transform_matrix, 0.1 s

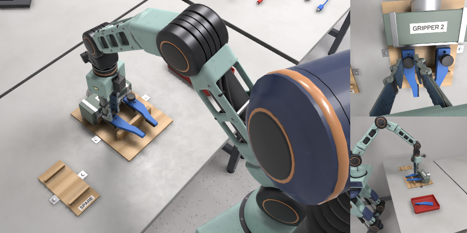R 546 155 934, 0 0 -100, 49 -87 0, 24. Base. Camera -110 398 1845, 48 -35 -81, -53 -84 5
matrix: 0.871 0.491 0.003 0.546 0.491 -0.871 -0.001 0.155 0.002 0.002 -1.000 0.934; gripper: 0.024
base: 0.000 0.000 0.000

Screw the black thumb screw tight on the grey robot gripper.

matrix: 0.871 0.492 0.003 0.545 0.492 -0.871 -0.001 0.156 0.002 0.002 -1.000 0.935; gripper: 0.037
